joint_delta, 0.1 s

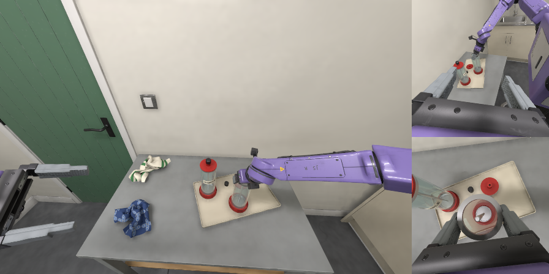R joints 133 34 39 118 66 51 64, 531 -147 208, 47 5 -88, 11 -99 0, 79. L joints 147 126 84 141 115 96 -72, 273 263 479, 40 -84 -36, -91 -30 -30, 94. Torso joints 780. Base. Camera 137 4 731, 80 4 -60, 5 -100 0

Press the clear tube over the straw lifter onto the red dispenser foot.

R491497498497489495510490 L499499498499500498500500 B500500500
